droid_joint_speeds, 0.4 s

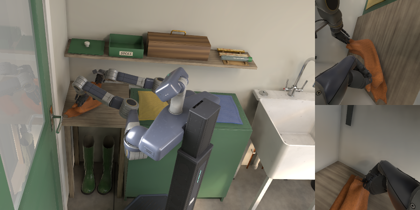R joints 20 84 -78 52 31 -64 86, 780 -202 894, 42 10 -90, 72 -64 27, 0, tips 13 37 124, 22 48 125, 4 49 125, -13 47 122, -28 49 110. L joints -37 91 74 53 -54 -86 -95, 661 49 894, 27 25 -93, -27 95 18, 0, tips 13 -37 125, 18 -50 125, 4 -50 126, -12 -47 122, -28 -49 109. Torso joints 425. Base. Camera -534 1057 2098, 43 -67 -60, -79 -61 12

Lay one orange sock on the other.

[-0.53, 0.06, 0.01, -0.81, 0.12, -0.08, -0.30, 1.00, 0.000, 0.000, 0.000, 0.000, 0.000, 0.000, 0.000, 0.000, 0.000, 0.000, 0.000, 0.000, 0.000, 0.000, 0.000, 0.39, -0.04, 0.14, -0.45, 0.15, 0.02, 0.05, 1.00, 0.000, 0.000, 0.000, 0.000, 0.000, 0.000, 0.000, 0.000, 0.000, 0.000, 0.000, 0.000, 0.000, 0.000, 0.000, 0.000, 0.000, 0.000, 0.000]
